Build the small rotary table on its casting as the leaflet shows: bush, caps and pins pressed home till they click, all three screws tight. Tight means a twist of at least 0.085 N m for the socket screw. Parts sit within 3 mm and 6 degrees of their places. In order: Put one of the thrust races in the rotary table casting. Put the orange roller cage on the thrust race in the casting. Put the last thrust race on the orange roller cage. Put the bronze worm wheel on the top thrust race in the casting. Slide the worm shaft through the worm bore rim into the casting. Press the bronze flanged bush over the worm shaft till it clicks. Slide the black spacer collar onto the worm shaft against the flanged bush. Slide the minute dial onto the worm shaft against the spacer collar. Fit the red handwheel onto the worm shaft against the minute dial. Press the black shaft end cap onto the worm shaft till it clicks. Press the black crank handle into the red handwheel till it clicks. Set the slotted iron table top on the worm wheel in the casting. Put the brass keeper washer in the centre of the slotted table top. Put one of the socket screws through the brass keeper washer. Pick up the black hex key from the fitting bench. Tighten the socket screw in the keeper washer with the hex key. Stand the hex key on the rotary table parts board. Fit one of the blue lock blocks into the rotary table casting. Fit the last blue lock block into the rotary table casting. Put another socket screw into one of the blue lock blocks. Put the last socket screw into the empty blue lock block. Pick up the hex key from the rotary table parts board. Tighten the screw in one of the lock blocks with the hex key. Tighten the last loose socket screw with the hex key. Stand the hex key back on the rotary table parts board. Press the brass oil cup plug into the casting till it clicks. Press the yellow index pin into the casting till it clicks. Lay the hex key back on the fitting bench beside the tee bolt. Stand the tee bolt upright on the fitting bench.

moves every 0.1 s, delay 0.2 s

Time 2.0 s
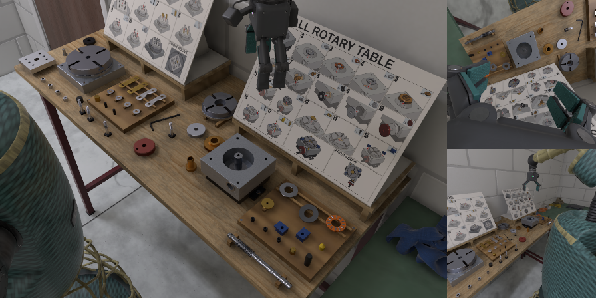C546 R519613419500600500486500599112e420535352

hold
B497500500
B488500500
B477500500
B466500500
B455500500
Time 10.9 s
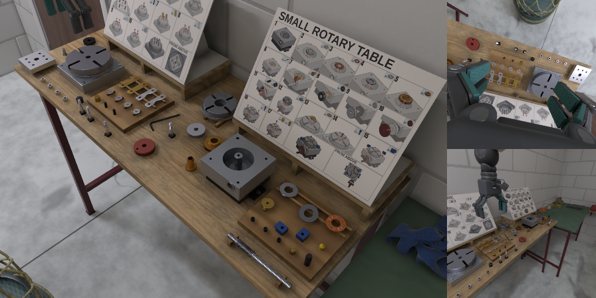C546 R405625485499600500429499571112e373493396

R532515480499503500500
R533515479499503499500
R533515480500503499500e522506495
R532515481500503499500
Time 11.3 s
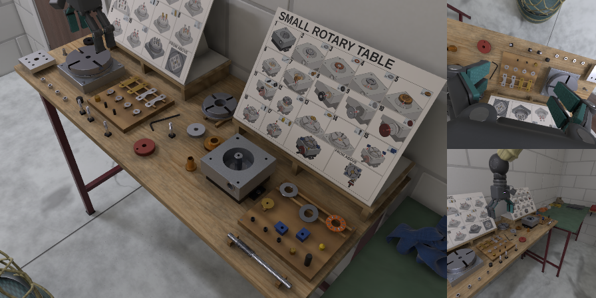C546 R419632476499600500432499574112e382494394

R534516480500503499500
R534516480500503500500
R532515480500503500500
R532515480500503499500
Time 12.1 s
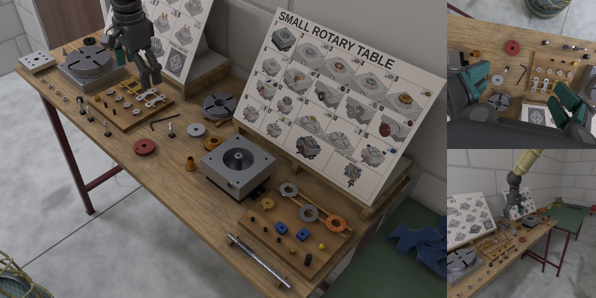C546 R449646458500600500439499580112e402501390

R521510487499502500500
R513505492
R505502497500501499500
R501500498
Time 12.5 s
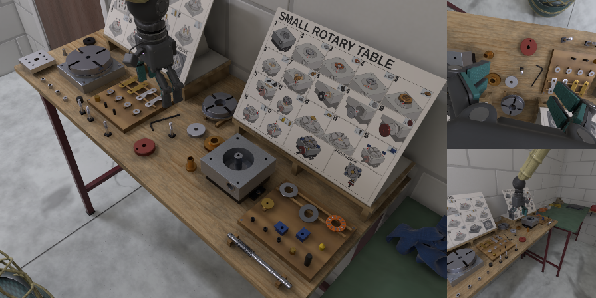C546 R461652451499600500442500581112e410505388

hold
hold
R499500501
hold
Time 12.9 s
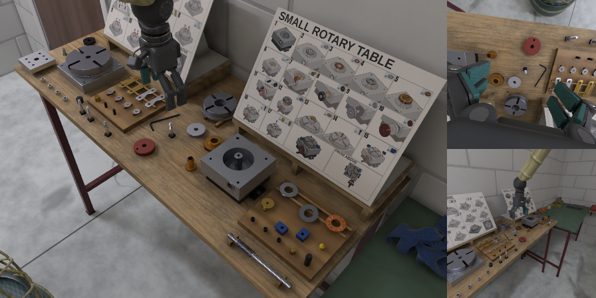C546 R463652450500600500443500582112e411505387

R498499502
hold
hold
hold
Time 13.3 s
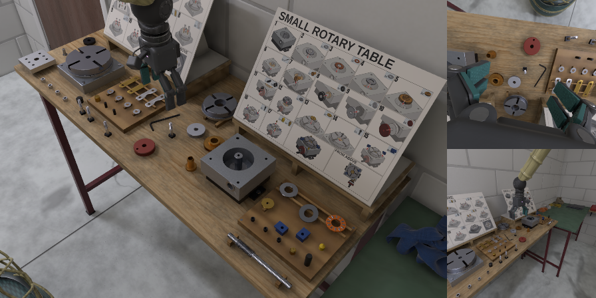C546 R462652450500600500443500582112e410505388

R503500496
R508501490500501500500
R517502482500503500500e512502486
R524503475500503500500
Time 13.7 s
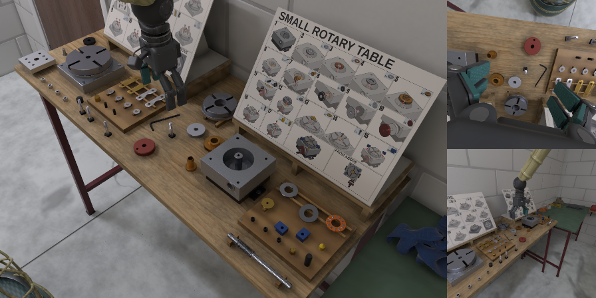C546 R463652449500600500443500582112e411505387

R528504469500504500500
R529504467500504500500
R529504467500504500500
R529504468500504500500
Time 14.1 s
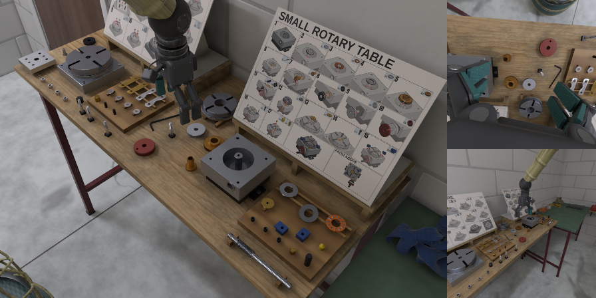C546 R474654437500600500447500585112e417507380

R530504468500504499500
R529504467499505499500
R527503468499505500500
R525503471500504500500
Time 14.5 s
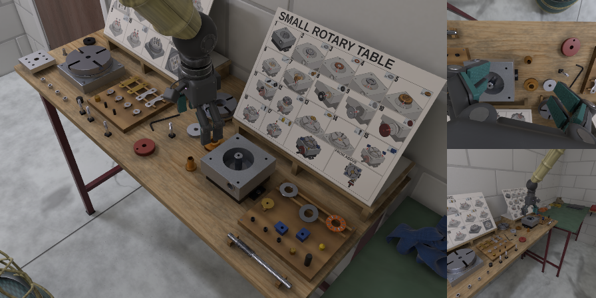C546 R487656423500600501453499588112e423509371

R518503479
R512501487499501499500
R505499495499501499500
hold
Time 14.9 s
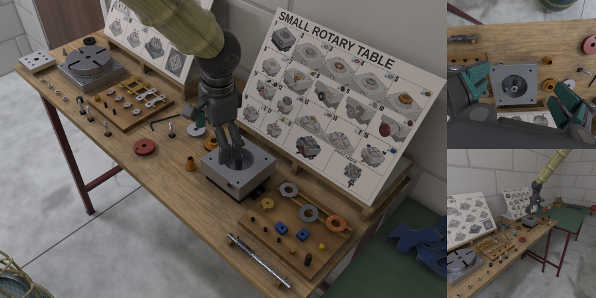C546 R497657412499600501457499590112e429512364

hold
hold
hold
R499500501
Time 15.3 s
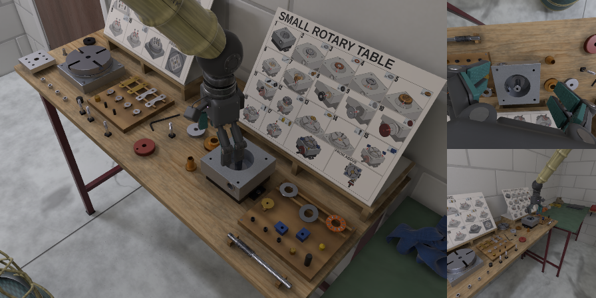C546 R498657411500600500458500591112e429512364

R500500500500501500500
R504500497500503500500
R510501492500506500500
R516503486500510500500
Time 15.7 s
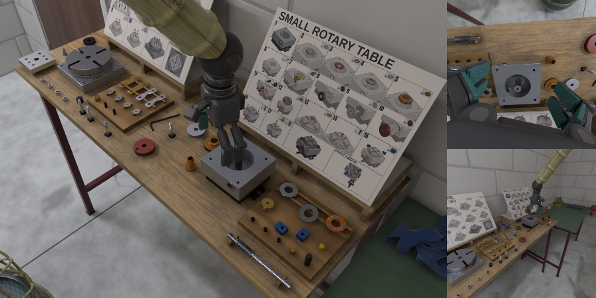C546 R498657411500600500459500591112e429512365

R520504482500513500500e509507494
R523504480500514500500
R523504479500514500500
R524504479500515500500
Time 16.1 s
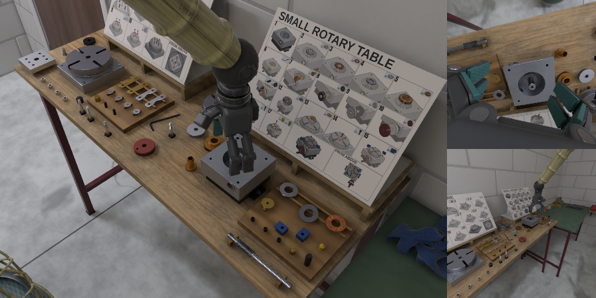C546 R505659405500600500474500597112e431515363

R524504479500515499500
R523504478500515499500
R522503479500515500500
R521503480500513500500
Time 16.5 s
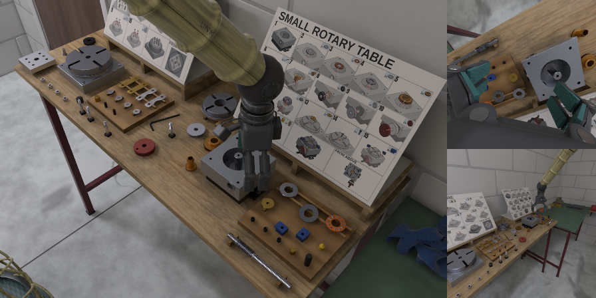C546 R516661395500600500496500600112e436519362

R518503484499511499500
R511501490499507499500
R505500495500504500500
hold
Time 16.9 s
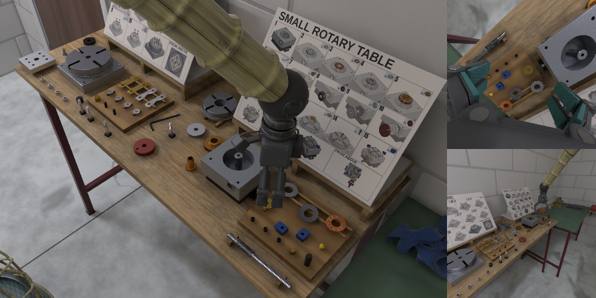C546 R525662387500600500515500599112e440523361

hold
hold
R499499502
hold
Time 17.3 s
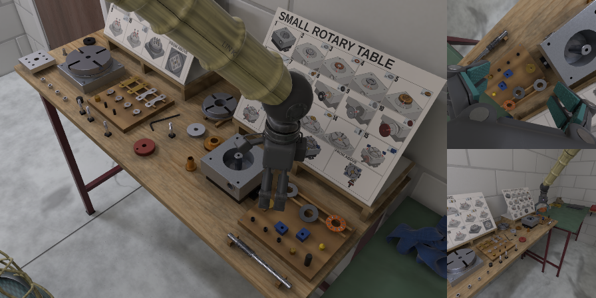C546 R526662386500600500517500598112e441523361

R500499501500500499460
R501500501500502500460
R502502503500504500461
R504504506500508500500
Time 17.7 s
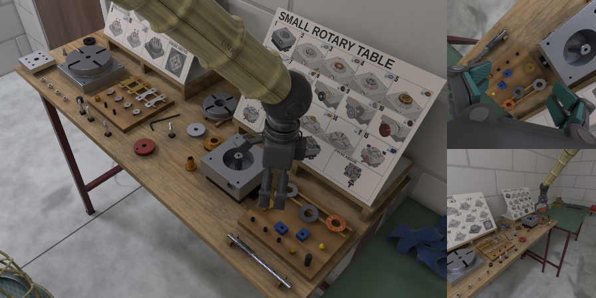C546 R526662387500600500518499598101e440523361

R506505508500511500500
R508506510500513500500
R509507511500515500500
R508507511500515500500
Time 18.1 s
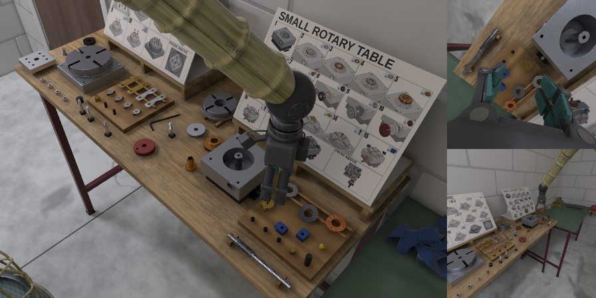C546 R528664389500600500531500595070e442525365

R508507511500515499500
R508506511500515499500
R508506511500515500500
R508506511500514500500
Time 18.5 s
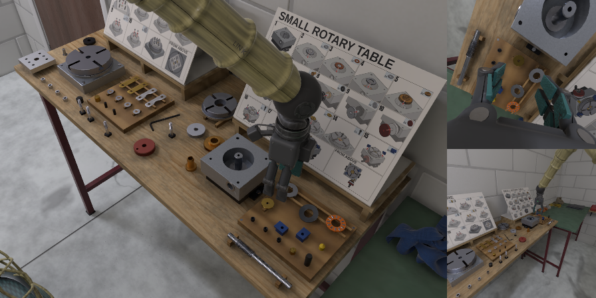C546 R532668394500600500552500586070e443530374

R507506510500512500500
R505504507500509500500
R503502504500506499500
hold
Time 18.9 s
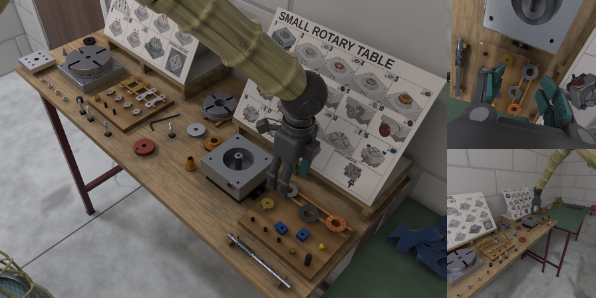C546 R536671399500600500568500573070e445535381

hold
hold
hold
hold
hold
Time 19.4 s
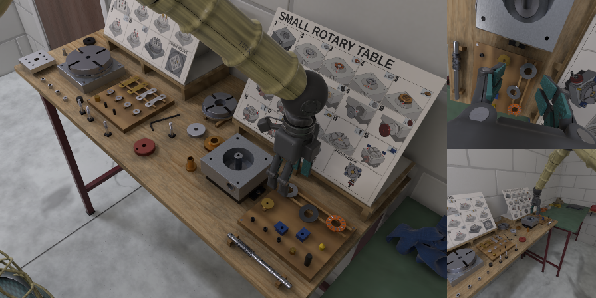C546 R536671399500600500570500571070e445536383

R500499499
hold
R500499499
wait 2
R499502501500500500488
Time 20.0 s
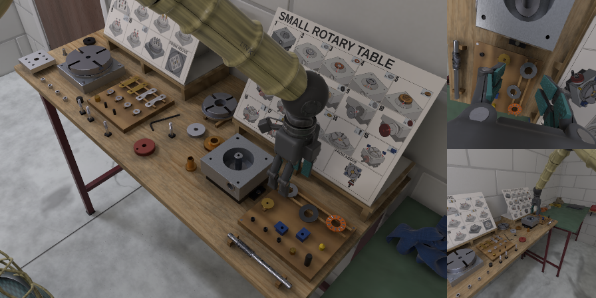C546 R537671399500600500570500571070e445536383

R500505503
R501510504
R501515505
R501518506
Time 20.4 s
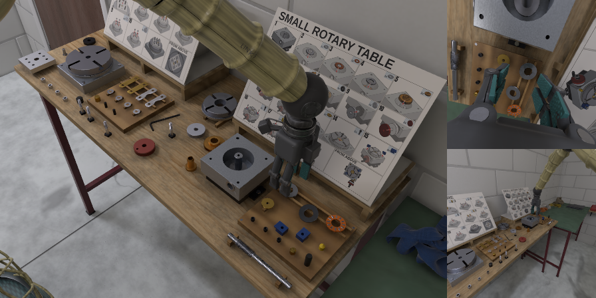C546 R537672400500600500570500571058e446537383

R501517506
R501517506e508513501
R502516506
R501512504
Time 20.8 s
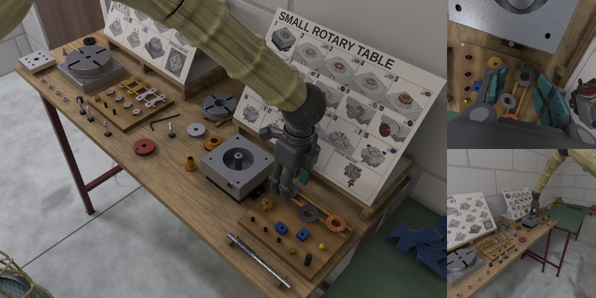C546 R538680402500600500570500571058e448542385

R501507503
hold
hold
hold
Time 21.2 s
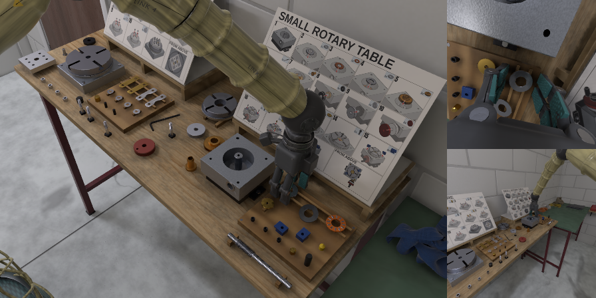C546 R538685404500600500570500571058e451546386

hold
R499500500500500500476
hold
R499499500
hold
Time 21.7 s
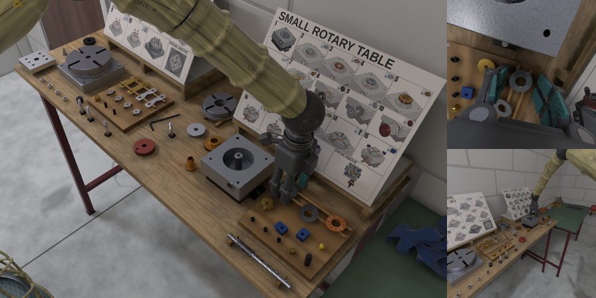C546 R538685403500600500570500571058e451546386

hold
hold
R499495500
R499489500500500500490
R499480500
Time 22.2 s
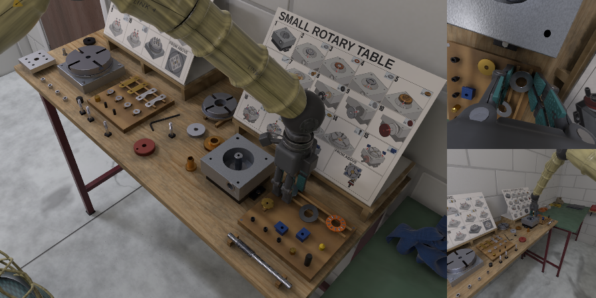C546 R538685403500600500570500571041e451546386

R499473500
R499469501
R497469502500499500500
R490472504500496500500
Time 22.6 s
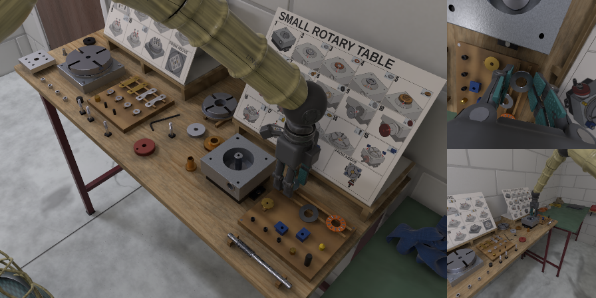C546 R538678403500600500570499571041e448542385

R483477507500492501500
R476485511499488501500
R472494513499486500500
R471499513500486500500
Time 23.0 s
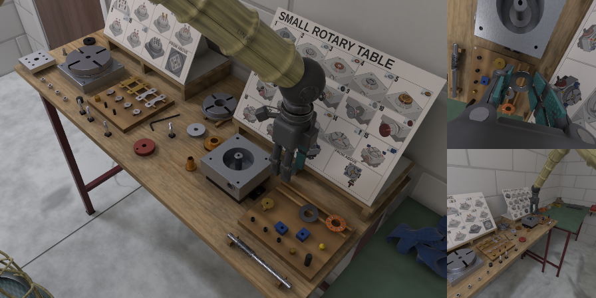C546 R534666405500600501566499575041e442533384

R470499514500486500500
R470499515500485500500
R469499515500485501500
R471499514500486501500
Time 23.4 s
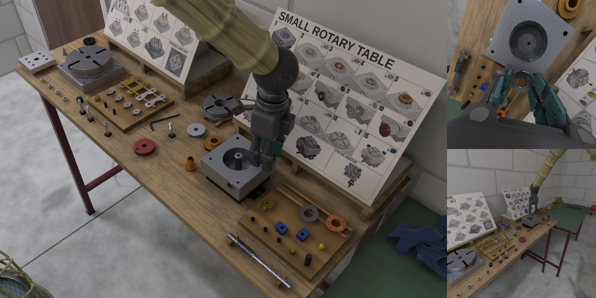C546 R522665411501600500548500588041e436526384

R475500511500488500500
R484503508500492500500
R493505504
R498505501500499501500
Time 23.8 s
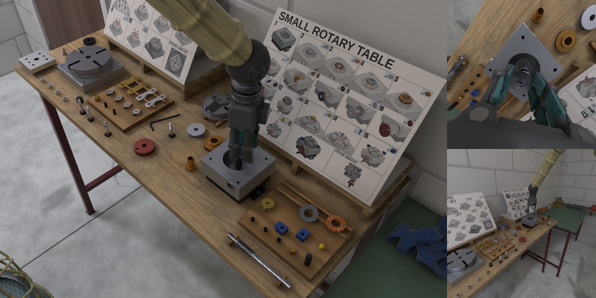C546 R510665416501600500528500596041e432521384

hold
hold
hold
hold
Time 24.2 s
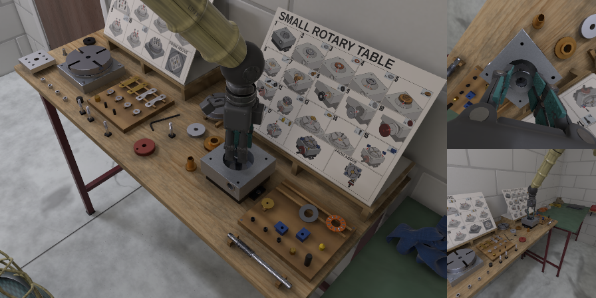C546 R508667417500600500525500597041e432521384

hold
R500501500
R499502499
R499503500
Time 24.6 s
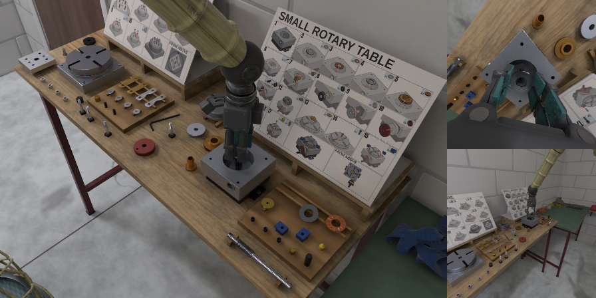C546 R508666417500600500525500597041e432521384

R499505500
R499506500
R499506500
R500505500
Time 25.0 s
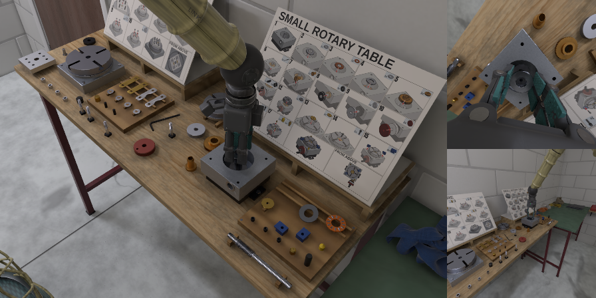C546 R508668417500600500525500597041e433522385

R500505500
R500505500
R500506500
hold
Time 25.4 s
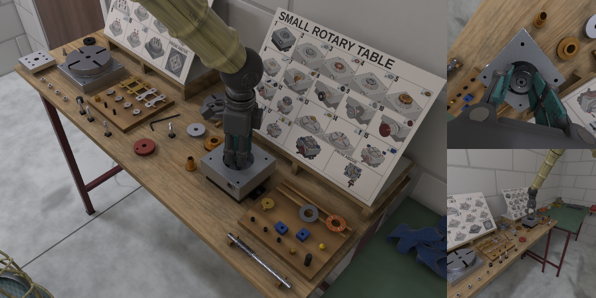C546 R508670417500600500526500597041e434523385

hold
hold
hold
R499499500
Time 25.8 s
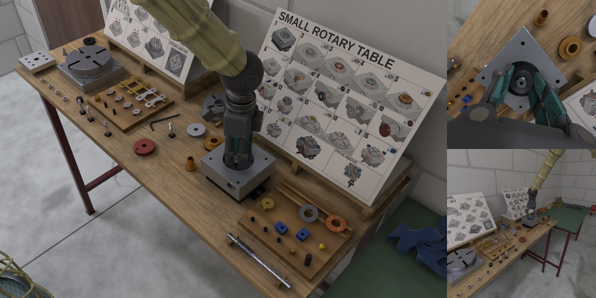C546 R508671417500600500525500597040e434524385

R499498500
R499497500
R499496500
hold
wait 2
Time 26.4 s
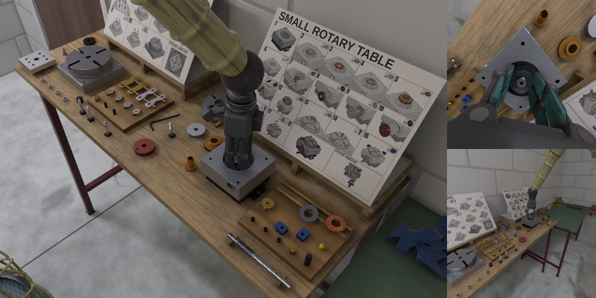C546 R508671417500600500525500597040e434524385

hold
hold
R499499500500500500514
R499499501500500500510
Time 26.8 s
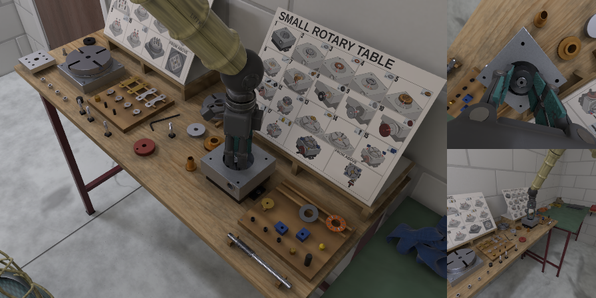C546 R508671417500600500525500597040e434524385

hold
hold
hold
hold
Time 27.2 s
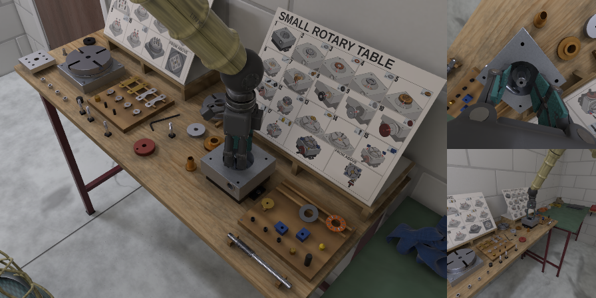C546 R508671417500600500525500597051e434524385

R503494498500502500508
R507488494500503500500
R517485487500506500500
R526487480500509500500e508503487
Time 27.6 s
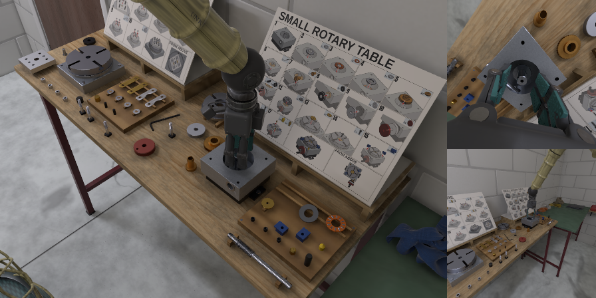C546 R509669416500600500527500596056e434523385

R534494476500510500500
R539500473500511500500
R541503472500511500500
R540504472500511499500
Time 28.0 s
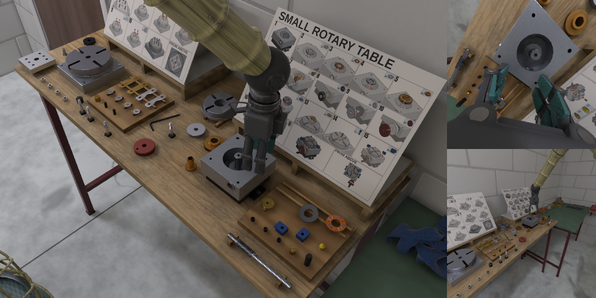C546 R521665408500600500540500592059e437524380

R539504471500511499500
R540502470500511499500
R539502470500511499500
R539503472500511499500
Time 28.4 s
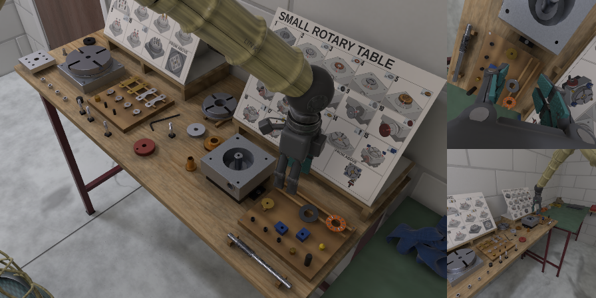C546 R539666395500600500555500584059e446534376

R538506474500510499500
R535510476500509500500
R523515484500506500500
R511518492499503499500
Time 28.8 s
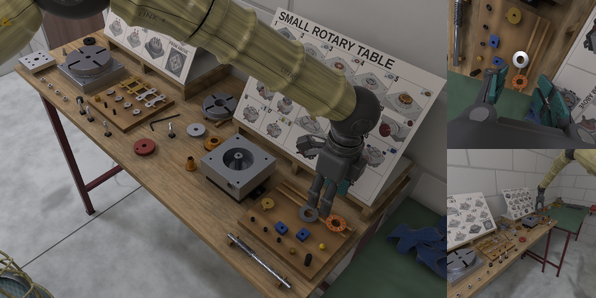C546 R557669383500600501567500574059e454545371

R503519498
R499520501
R498520501
R498519502
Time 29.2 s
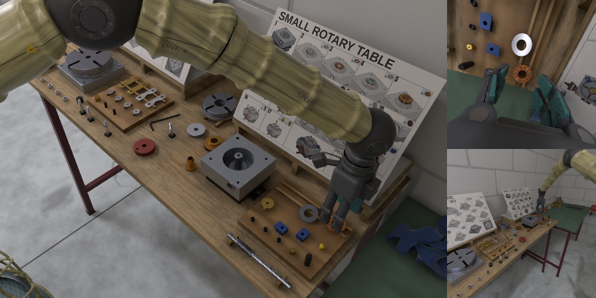C546 R562677379499600500571501571059e460555370

R499514501
R500510499
hold
R499499501
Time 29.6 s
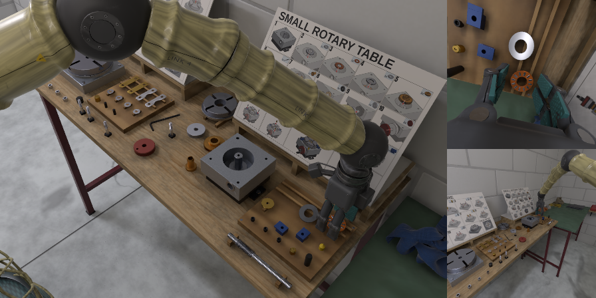C546 R562685379500600500570500571059e462560371

hold
hold
R499499500500500500476
hold
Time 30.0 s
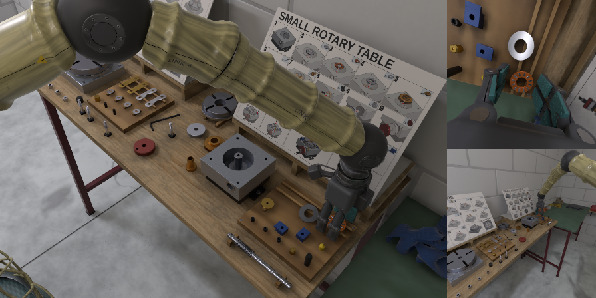C546 R562685380500600500570500571059e462561371

R499499500
hold
hold
hold
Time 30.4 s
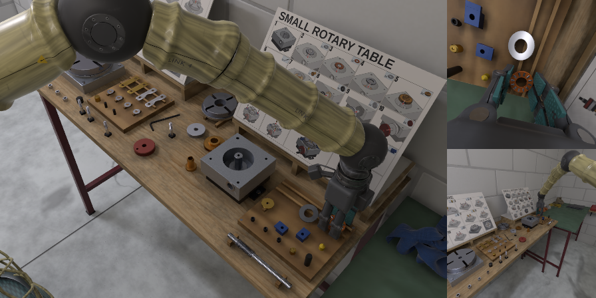C546 R562685380500600500570500571041e462560371

R499494500
R499486500500500500490
R499474501
R497466502
R492462505500499500500
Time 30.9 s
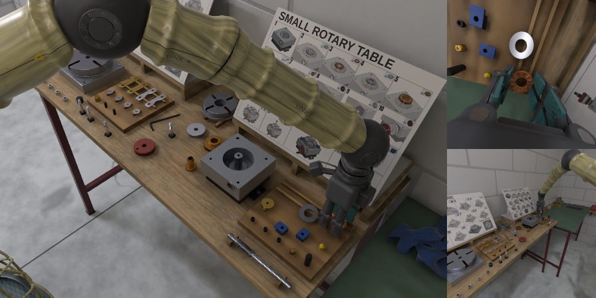C546 R562682379500600500570500571040e461559371

R486465509500497500500e485471498
R477477515500494500500
R469490520500491500500
R466497523499490501500
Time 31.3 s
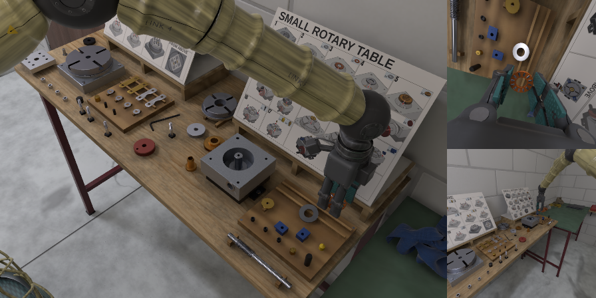C546 R557667382501600500568499573040e456548370

R466498524499490501500
R466498524500491500500
R465498524501491500500
R464499525500490501500
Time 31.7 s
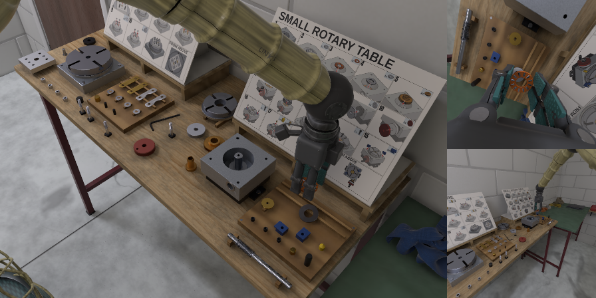C546 R543666392500600500557500582040e449537374

R464499527500490501500
R465499527500490501500
R466497526500490500500
R466498524500491500500
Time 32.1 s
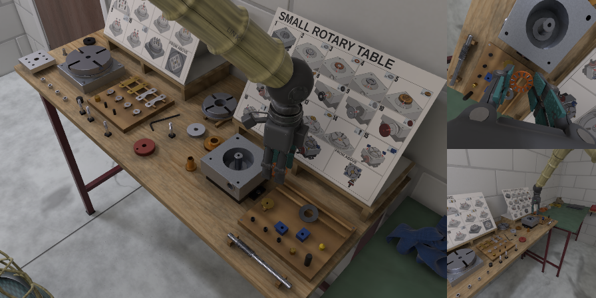C546 R528666403500600500544500590040e441529378

R466498524500491501500
R470501521500492501500e490491505
R476504516500493500500
R486507509
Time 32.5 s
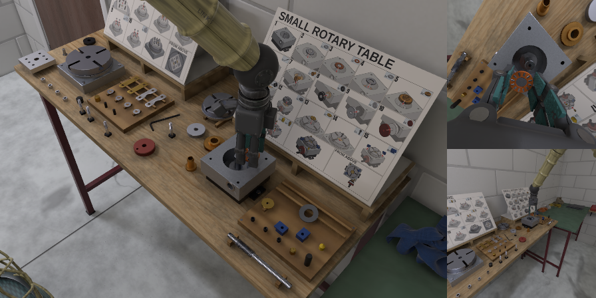C546 R513665414500600500530500595040e434523383

R495508503
R499508501
R500505500
R500502500
